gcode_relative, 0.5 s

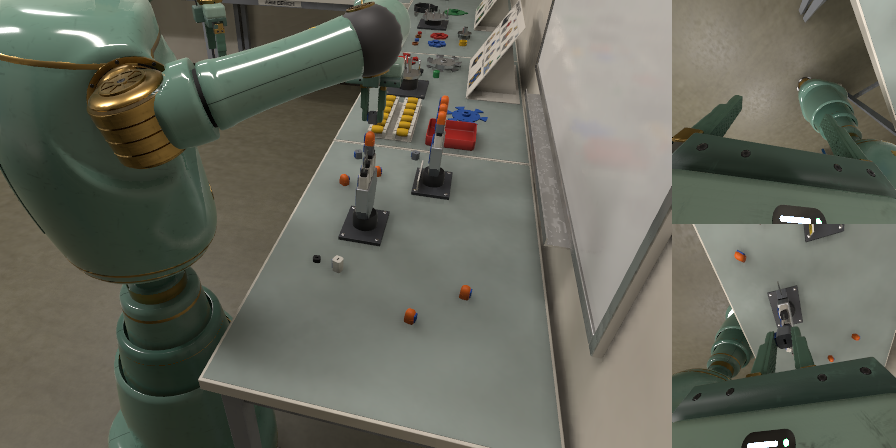R 511 -29 274, 0 -1 -100, 77 -63 0, 21. L 293 438 304, 0 0 -100, 0 -100 0, 110. Base. Camera 45 -850 711, 33 72 -61, 91 -42 0

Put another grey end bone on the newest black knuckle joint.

T1 G91 G1 X-0.1 Y1.1 Z-30.1 A0.0 B0.0 C0.0 S0.0
